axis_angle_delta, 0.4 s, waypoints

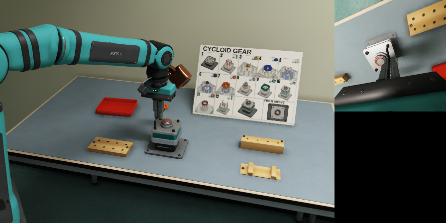R 546 -362 135, 0 0 -100, 21 98 0, 4. Camera -499 -557 749, 86 14 -49, 15 -99 -1

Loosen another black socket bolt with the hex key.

position: 0.0 0.4 0.0; rotation: 0.00 0.00 1.00 6.2; gripper: 0.0
